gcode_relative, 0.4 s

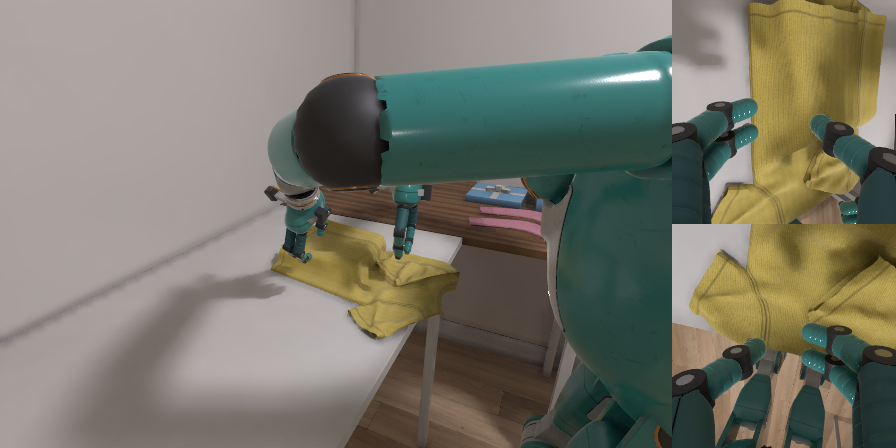R 394 -11 886, -1 20 -98, 19 -96 -19, 28, tips 0 -23 146, 12 22 147, -12 22 146. L 556 65 896, 22 -52 -82, -16 -85 50, 42, tips 0 30 146, 12 -29 147, -12 -29 147. Base. Camera 158 694 1229, 44 -82 -37, -88 -48 -1

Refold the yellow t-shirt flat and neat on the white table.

T1 G91 G1 X-4.1 Y48.7 Z-10.8 A-5.0 B-0.2 C1.2 S32.8
T1 M100 (thumb) 0.0 -1.7 0.0
T1 M100 (index) 0.0 1.6 0.1
T1 M100 (middle) 0.0 1.8 0.1
T2 G91 G1 X28.2 Y5.6 Z0.6 A-2.9 B-1.4 C0.3 S49.4
T2 M100 (thumb) 0.0 3.3 0.0
T2 M100 (index) 0.0 -3.3 0.1
T2 M100 (middle) 0.0 -2.5 0.0
